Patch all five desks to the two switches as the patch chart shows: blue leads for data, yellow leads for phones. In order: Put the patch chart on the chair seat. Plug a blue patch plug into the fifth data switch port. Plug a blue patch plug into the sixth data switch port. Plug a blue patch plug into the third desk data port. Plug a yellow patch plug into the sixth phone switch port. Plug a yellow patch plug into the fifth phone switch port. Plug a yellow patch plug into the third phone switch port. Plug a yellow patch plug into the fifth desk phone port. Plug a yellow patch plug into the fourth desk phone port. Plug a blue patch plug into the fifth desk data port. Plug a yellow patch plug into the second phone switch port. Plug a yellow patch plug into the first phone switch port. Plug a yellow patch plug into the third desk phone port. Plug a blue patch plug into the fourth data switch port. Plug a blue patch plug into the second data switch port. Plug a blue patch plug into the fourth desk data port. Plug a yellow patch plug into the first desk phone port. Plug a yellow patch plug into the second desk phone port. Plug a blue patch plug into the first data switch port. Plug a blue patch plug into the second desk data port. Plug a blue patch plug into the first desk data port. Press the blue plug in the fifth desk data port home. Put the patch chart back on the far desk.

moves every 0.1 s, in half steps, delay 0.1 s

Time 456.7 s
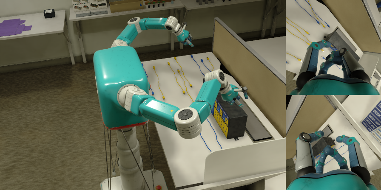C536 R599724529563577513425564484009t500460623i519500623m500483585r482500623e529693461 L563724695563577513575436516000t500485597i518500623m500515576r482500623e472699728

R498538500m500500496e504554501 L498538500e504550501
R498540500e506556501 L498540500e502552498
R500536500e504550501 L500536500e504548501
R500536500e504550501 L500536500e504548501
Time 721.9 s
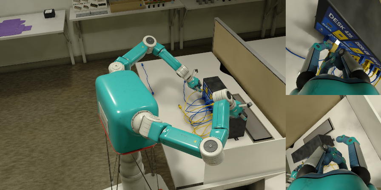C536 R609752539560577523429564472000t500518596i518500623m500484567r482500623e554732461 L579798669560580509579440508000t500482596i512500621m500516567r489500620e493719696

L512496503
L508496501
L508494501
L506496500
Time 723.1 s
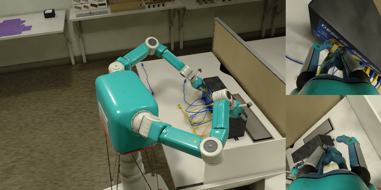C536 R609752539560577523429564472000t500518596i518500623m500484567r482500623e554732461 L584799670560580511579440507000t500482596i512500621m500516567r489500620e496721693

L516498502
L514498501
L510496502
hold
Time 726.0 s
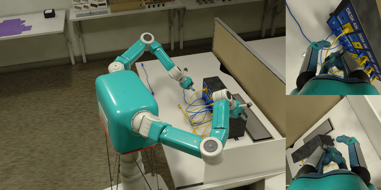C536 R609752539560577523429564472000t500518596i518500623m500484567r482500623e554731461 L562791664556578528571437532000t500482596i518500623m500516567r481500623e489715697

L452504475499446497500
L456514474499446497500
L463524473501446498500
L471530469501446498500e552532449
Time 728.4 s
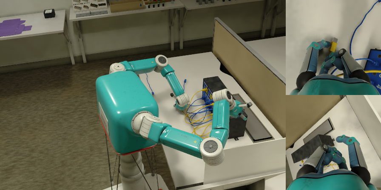C536 R609752539560577523429564472000t500518595i518500623m500484567r482500623e555732461 L543827660500577564501436577000t500482595i518500623m500516567r481500623e510746676

hold
hold
hold
Li492500499r508500499
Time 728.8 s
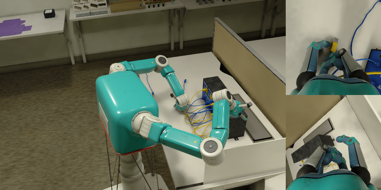C536 R609752539560577523429564472000t500518595i518500623m500484567r482500623e555732461 L543827660500577564501436577000t500482596i518500623m500516567r481500623e509747676

Li486500493r514500493
Li486500493r514500493
Li486500492r514500492
Li486500492r514500492
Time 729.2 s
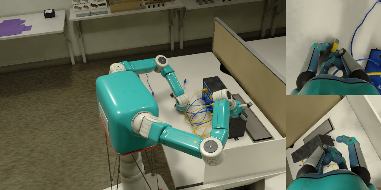C536 R609752539560577523429564472000t500518595i518500623m500484567r482500623e555732461 L543827660501577564501436577000t500482595i512500620m500516567r489500620e509747676

Li487500492r513500492
Li487500492r513500492
hold
hold
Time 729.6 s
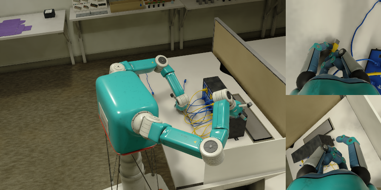C536 R609752539560577523429564472000t500518595i518500623m500484567r482500623e555732461 L543827660501577564501436577000t500482595i511500620m500516567r489500620e509747676

L500480500
L500466506500502500500
L501460526500506500500e489462522
L504462549500508500500
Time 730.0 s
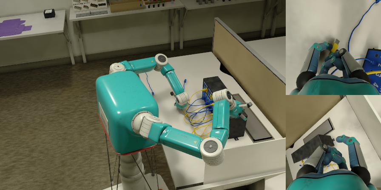C536 R609752539560577523429564472000t500518596i518500623m500484567r482500623e555732461 L543823661501577564502436577000t500482596i512500620m500516567r489500620e509744677

L508468563500512500500
L509474566500518500500
L513464548501524498500
L512450524501530498500
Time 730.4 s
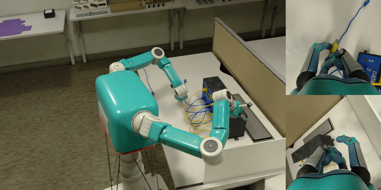C536 R609752539560577523429564472000t500518595i518500623m500484567r482500623e554732461 L546817674509577563510436576000t500482595i512500620m500516567r488500620e504736686

L513436494500536500500
L515430474500540500500
L521432457500544500500
L524440449500550500500e496452494
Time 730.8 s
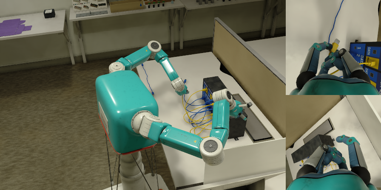C536 R609752539560577523429564472000t500518595i518500623m500484567r482500623e554732461 L550804672526577559531436570000t500482596i512500620m500516567r488500620e499726691

L526452446500552500500
L526464446500552500500
L526474446500552500500
L527480446500552500500
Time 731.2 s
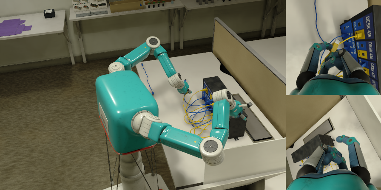C536 R609752539560577523429564472000t500518595i518500623m500484567r482500623e554732461 L556795660546577544556436553000t500482595i512500620m500516567r488500620e499718690

L532486452500552500500e496484500
L537494461499554502500e495490502
L546502471499554504500e496500505
L553510480497550503500e499504504
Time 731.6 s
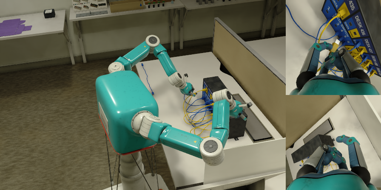C536 R609752539560577523429564472000t500518595i518500623m500484567r482500623e554732461 L564794649559577523573437527000t500482595i512500620m500516567r488500620e498716689

L558514488499544504500
L560516495499534504500
L550512498499520502500
L533510502
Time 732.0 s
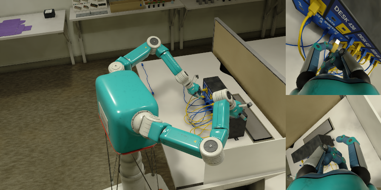C536 R609752539560577523429564472000t500518596i518500623m500484567r482500623e554731461 L577797647561579504579439505000t500482596i512500620m500516567r488500620e499717688

L517502500
hold
hold
hold
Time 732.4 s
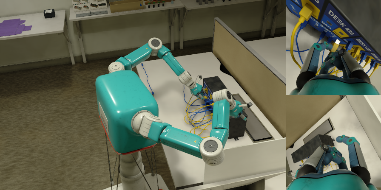C536 R609752539560577523429564472000t500518595i519500623m500484567r482500623e554731461 L581799647561579503579439504000t500482595i512500620m500516567r489500620e501719687

L509496504500496494500
L519496505501494492500
L518496503500496494500
L514496501
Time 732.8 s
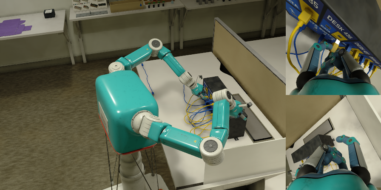C536 R609752539560577523429564472000t500518595i518500623m500484567r482500623e554731461 L583799648563577505577436506000t500482596i512500620m500516567r488500620e502721686

L510496502
L510496502
L508496501
L506496500e506494491
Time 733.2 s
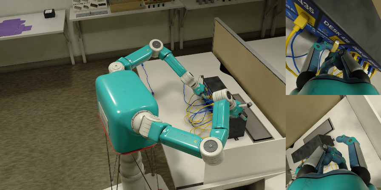C536 R609752539560577523429564472000t500518595i518500623m500484567r482500623e554731461 L586799648564577505576436506000t500482595i512500620m500516567r488500620e503722685

hold
L502496501
hold
hold
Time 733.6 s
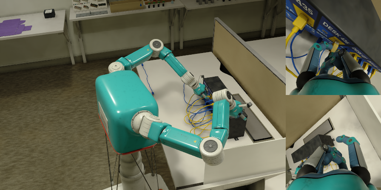C536 R609752539560577523429564472000t500518595i518500623m500484567r482500623e554731461 L587799648564577505576436506000t500482595i512500620m500516567r488500620e503721685

L504496501
L506496500
L508496501
L510496502
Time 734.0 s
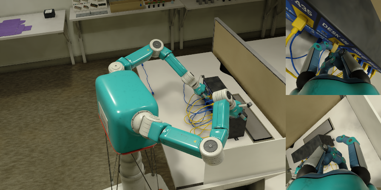C536 R609752539560577523429564472000t500518596i518500623m500484567r482500623e554731461 L587799648564577505577436506000t500482596i512500620m500516567r488500620e504721684

L514496503
L516496504
L516496504
L516496502
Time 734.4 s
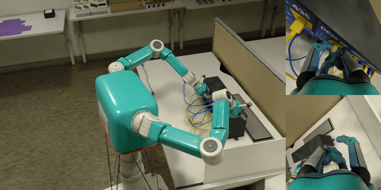C536 R609752539560577523429564472000t500518595i518500623m500484567r482500623e554731461 L589799649564577505577436506000t500482595i511500619m500516567r488500620e504722684

L514496501
hold
L504496501
L496494500
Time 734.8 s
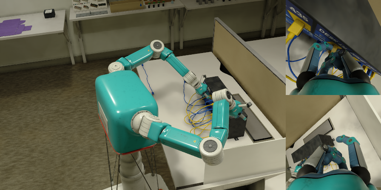C536 R609752539560577523429564472000t500518595i518500623m500484567r482500623e554731461 L590799649564577505577436506000t500482596i511500619m500516567r488500620e505722683

L496494499
hold
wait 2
Li501500498r499500498
Li507500499r493500499
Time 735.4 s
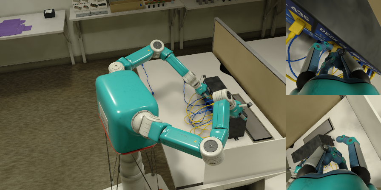C536 R609752539560577523429564472000t500518595i518500623m500484567r482500623e554731461 L589799649564577505576436506000t500482595i511500620m500516567r488500620e504722684

hold
Li507500499r493500499
Li506500502r495500502
L497498501i502500503r499500503
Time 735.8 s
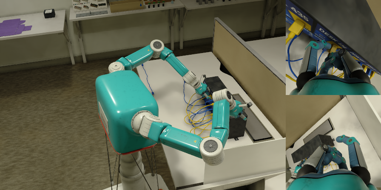C536 R609752539560577523429564472000t500518595i518500623m500484567r482500623e554731461 L590798649564577505576436506000t500482595i517500618m500516567r482500619e504722684

Li498500502r503500502
Li497500502r503500502
Li499500502
Li500500502
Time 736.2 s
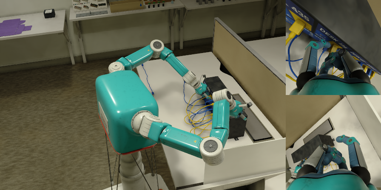C536 R609752539560577523429564472000t500518595i519500623m500484567r482500623e554731461 L589799649564577505576436506000t500482595i519500621m500516567r481500622e504722684

hold
hold
Le498510506
Re501502498 Le493534517
L498496499e489550523
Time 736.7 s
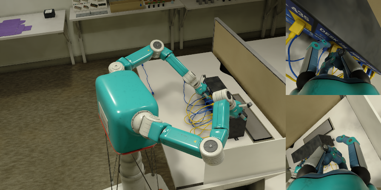C536 R609752539560577523429564472000t500518595i518500623m500484567r482500623e554732461 L589799649564577505576436506000t500482595i519500623m500516567r482500623e504723684

Le486562525
Le486564520
Le485564516
Le487562510
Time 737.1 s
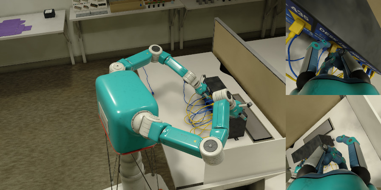C536 R609752539560577523429564472000t500518596i518500623m500484567r482500623e554731461 L589798649564577505577436506000t500482595i519500623m500516567r482500623e501735689

Le487566506
Le489566500
Le489564496
Le488564491
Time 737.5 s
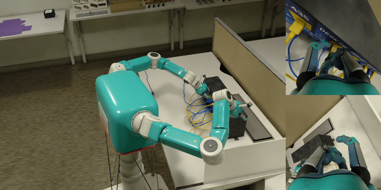C536 R609752539560577523429564472000t500518595i518500623m500484567r482500623e554731461 L589798649564577505577436506000t500482595i519500623m500516567r482500623e499749690

Le488564487
Le490566481
L486490497e487550489
L465480495e483522506
